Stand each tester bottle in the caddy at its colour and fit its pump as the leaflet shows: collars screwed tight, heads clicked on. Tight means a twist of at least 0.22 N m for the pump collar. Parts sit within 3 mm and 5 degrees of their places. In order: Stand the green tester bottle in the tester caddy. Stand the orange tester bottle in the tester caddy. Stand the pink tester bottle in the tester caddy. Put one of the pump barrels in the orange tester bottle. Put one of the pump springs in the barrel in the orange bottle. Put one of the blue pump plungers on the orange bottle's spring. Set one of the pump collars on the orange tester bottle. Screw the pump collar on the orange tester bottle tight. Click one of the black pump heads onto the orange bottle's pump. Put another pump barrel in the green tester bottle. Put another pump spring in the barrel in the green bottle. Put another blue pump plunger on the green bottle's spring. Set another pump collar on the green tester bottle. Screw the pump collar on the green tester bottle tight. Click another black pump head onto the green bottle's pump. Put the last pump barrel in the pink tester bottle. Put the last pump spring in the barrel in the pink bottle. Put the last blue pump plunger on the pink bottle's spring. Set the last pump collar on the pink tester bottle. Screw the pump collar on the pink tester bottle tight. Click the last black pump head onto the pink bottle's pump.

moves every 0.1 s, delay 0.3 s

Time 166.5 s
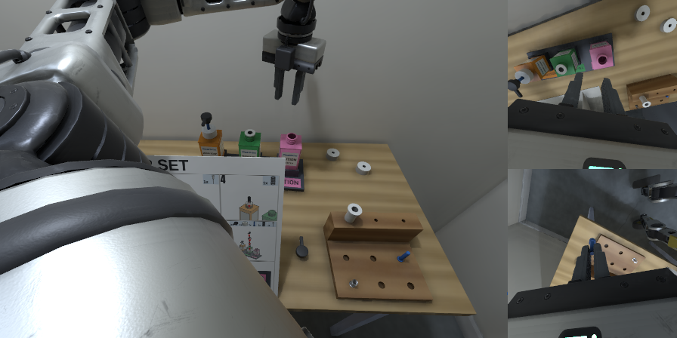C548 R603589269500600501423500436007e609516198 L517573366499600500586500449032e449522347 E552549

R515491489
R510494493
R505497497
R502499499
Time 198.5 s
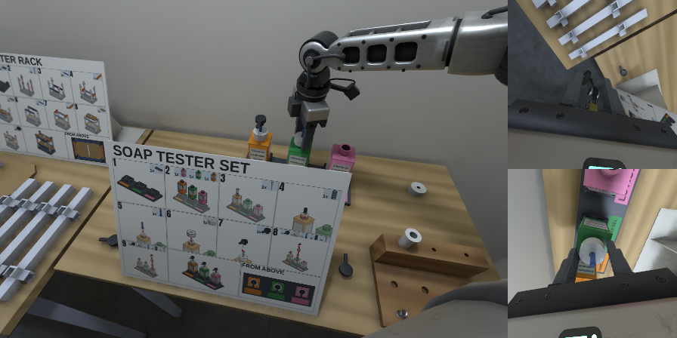C548 R529600362500600500535500407046e582524317 L379573296500600500579500561032e372522225 E483549

R500500500500449500500
R499500500500459500500
R500500500500470500486
R501500500500483500500
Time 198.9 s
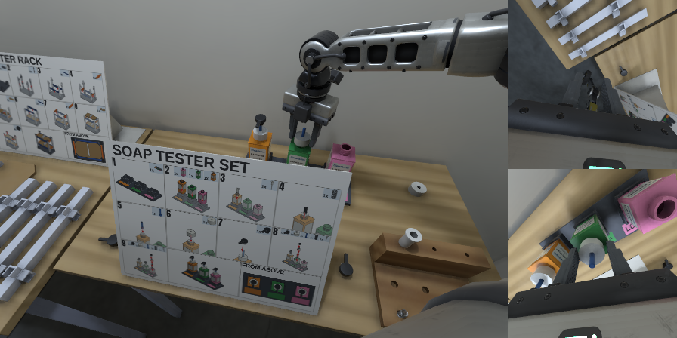C548 R530599362500600500592500460046e582524317 L379573296500600500579500561032e372522225 E483549

R500500500500496500500
R500500500500512500500
R500500500500527500492
R500500500500540500500e498497501
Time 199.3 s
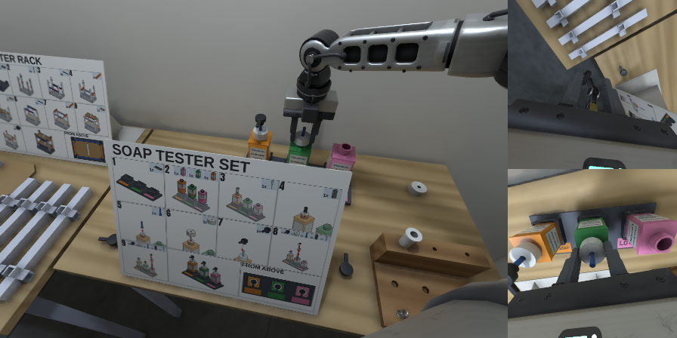C548 R530599362500600500599500487038e583525316 L379573296500600500579500561032e372522225 E483549

R500500500500549500500
R500500500500552500500
R500500500500553500500
R500500500500553500500e498497501
